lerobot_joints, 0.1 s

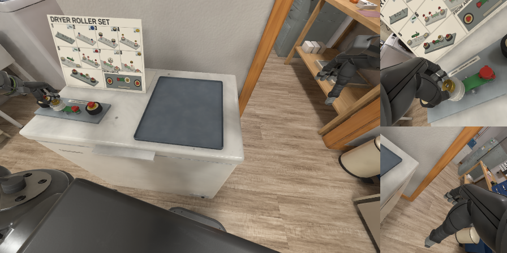R joints 134 57 -114 117 85 -72 60, 498 -210 1093, 0 0 -100, 100 0 0, 81, tips 13 -10 103, 18 89 104, 3 89 105, -11 90 102, -24 88 86. L joints 56 107 -74 81 111 -39 -15, 358 685 915, 0 1 -100, -95 -30 0, 14, tips 9 -27 104, 20 -56 106, 4 -51 104, -9 -36 47, -18 -35 43. Torso joints 659. Base. Camera 122 25 1320, 56 18 -81, 30 -95 0
{"right_j1.pos": 134.2, "right_j2.pos": 56.5, "right_j3.pos": -113.8, "right_j4.pos": 116.9, "right_j5.pos": 85.4, "right_j6.pos": -72.3, "right_j7.pos": 60.2, "right_grip.pos": 100, "right_thumb_x.pos": 12.6, "right_thumb_y.pos": -10.3, "right_thumb_z.pos": 103.3, "right_index_x.pos": 17.7, "right_index_y.pos": 89.0, "right_index_z.pos": 104.3, "right_middle_x.pos": 3.3, "right_middle_y.pos": 89.5, "right_middle_z.pos": 105.3, "right_ring_x.pos": -10.5, "right_ring_y.pos": 89.9, "right_ring_z.pos": 102.2, "right_little_x.pos": -23.7, "right_little_y.pos": 87.8, "right_little_z.pos": 85.8, "left_j1.pos": 55.6, "left_j2.pos": 107.4, "left_j3.pos": -73.8, "left_j4.pos": 80.7, "left_j5.pos": 111.4, "left_j6.pos": -38.6, "left_j7.pos": -14.6, "left_grip.pos": 17, "left_thumb_x.pos": 8.9, "left_thumb_y.pos": -27.3, "left_thumb_z.pos": 103.5, "left_index_x.pos": 20.4, "left_index_y.pos": -56.4, "left_index_z.pos": 105.6, "left_middle_x.pos": 4.0, "left_middle_y.pos": -51.3, "left_middle_z.pos": 104.3, "left_ring_x.pos": -8.5, "left_ring_y.pos": -35.8, "left_ring_z.pos": 47.3, "left_little_x.pos": -18.2, "left_little_y.pos": -35.3, "left_little_z.pos": 42.9, "t1.pos": 659.2, "forward.pos": 0.0, "left.pos": 0.0, "turn_left.pos": 0.0}

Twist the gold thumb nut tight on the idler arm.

{"right_j1.pos": 134.1, "right_j2.pos": 56.7, "right_j3.pos": -113.9, "right_j4.pos": 116.8, "right_j5.pos": 85.4, "right_j6.pos": -72.3, "right_j7.pos": 60.0, "right_grip.pos": 100, "right_thumb_x.pos": 12.5, "right_thumb_y.pos": -10.3, "right_thumb_z.pos": 103.3, "right_index_x.pos": 17.8, "right_index_y.pos": 89.0, "right_index_z.pos": 104.3, "right_middle_x.pos": 3.3, "right_middle_y.pos": 89.5, "right_middle_z.pos": 105.3, "right_ring_x.pos": -10.6, "right_ring_y.pos": 89.9, "right_ring_z.pos": 102.2, "right_little_x.pos": -23.7, "right_little_y.pos": 87.8, "right_little_z.pos": 85.8, "left_j1.pos": 58.7, "left_j2.pos": 106.3, "left_j3.pos": -75.4, "left_j4.pos": 78.3, "left_j5.pos": 116.9, "left_j6.pos": -41.7, "left_j7.pos": -25.7, "left_grip.pos": 0, "left_thumb_x.pos": 18.9, "left_thumb_y.pos": -51.3, "left_thumb_z.pos": 93.5, "left_index_x.pos": 17.7, "left_index_y.pos": -40.0, "left_index_z.pos": 100.1, "left_middle_x.pos": 4.7, "left_middle_y.pos": -41.3, "left_middle_z.pos": 99.3, "left_ring_x.pos": -8.7, "left_ring_y.pos": -36.2, "left_ring_z.pos": 46.7, "left_little_x.pos": -17.9, "left_little_y.pos": -35.5, "left_little_z.pos": 43.0, "t1.pos": 659.1, "forward.pos": 0.0, "left.pos": 0.0, "turn_left.pos": 0.0}
